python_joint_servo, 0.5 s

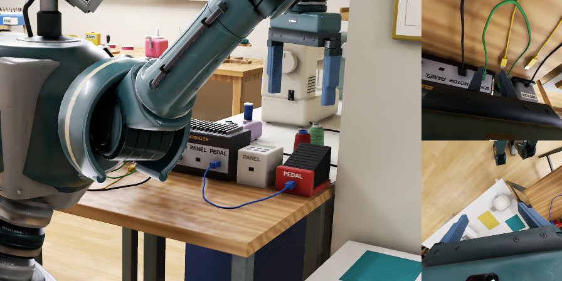R joints -7 132 37 114 -42 93 -138, 323 -262 333, 0 0 -100, 0 100 0, 110. L joints 111 80 -117 106 -106 71 -122, 461 453 79, 30 16 -94, -48 88 0, 34. Torso joints 383. Base. Camera -414 -1045 501, 57 79 -23, 81 -58 3
right.servo_j([-0.127, 2.297, 0.652, 1.984, -0.730, 1.625, -2.407])
right.gripper.move(0.110)
left.servo_j([1.930, 1.389, -2.049, 1.857, -1.842, 1.237, -2.122])
left.gripper.move(0.034)
torso.move(0.383)
base.move(0.000, 0.000, 0.000)

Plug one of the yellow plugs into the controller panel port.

left.servo_j([1.924, 1.479, -2.044, 1.876, -1.864, 1.238, -2.169])
